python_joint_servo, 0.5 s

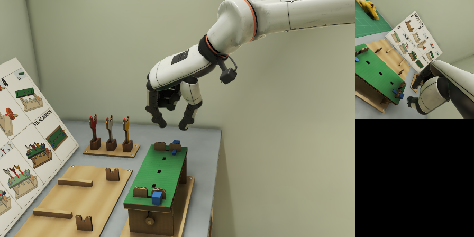R joints 17 -15 117 -4 41 -44, 554 -135 165, 9 -26 -96, 99 12 6, 13, tips 21 42 176, 23 91 178, 8 62 106, -14 57 93, -31 55 84. Torso joints 316. Base. Camera 301 630 534, 27 -87 -41, -96 -29 -1
arm.servo_j([0.297, -0.263, 2.041, -0.069, 0.714, -0.760])
arm.gripper.move(0.013)
arm.move_thumb(0.021, 0.042, 0.176)
arm.move_index(0.023, 0.091, 0.178)
arm.move_middle(0.008, 0.062, 0.106)
arm.move_ring(-0.014, 0.057, 0.093)
arm.move_little(-0.031, 0.055, 0.084)
torso.move(0.316)
base.move(0.000, 0.000, 0.000)

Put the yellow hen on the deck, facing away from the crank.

arm.servo_j([0.375, -0.035, 1.808, 0.050, 0.752, -0.877])
arm.gripper.move(0.002)
arm.move_thumb(0.021, 0.048, 0.176)
arm.move_index(0.024, 0.086, 0.177)
arm.move_middle(0.007, 0.062, 0.104)
arm.move_ring(-0.014, 0.057, 0.092)
arm.move_little(-0.030, 0.056, 0.084)
